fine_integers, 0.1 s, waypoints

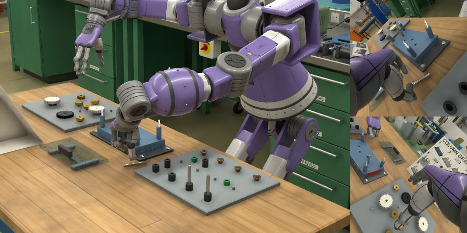R 475 -268 162, 0 0 -100, 90 43 0, 96, tips 15 -12 123, 24 105 124, 6 106 125, -10 40 66. L 610 132 28, 1 0 -100, 31 95 0, 15, tips 17 -26 107, 17 -69 108, 6 -44 74, -10 -40 66. Base. Camera 1408 1311 662, -59 -73 -34, -78 63 1
47541,-26763,16233,16784,26545,-36,9600,1504,-1228,12299,2392,10538,12435,592,10617,12531,-1010,4001,6609,61038,13234,2795,4944,30960,-32,1519,1689,-2594,10667,1703,-6867,10779,579,-4359,7433,-976,-4030,6557,0,0,0

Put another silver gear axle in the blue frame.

47537,-26749,16281,16786,26544,-37,9600,1493,-1193,12310,2311,10565,12424,595,10618,12530,-1022,3971,6646,61065,13183,2544,4994,30953,-32,1565,1690,-2527,10655,1701,-6563,10781,679,-4357,7431,-976,-4031,6644,-13,17,0
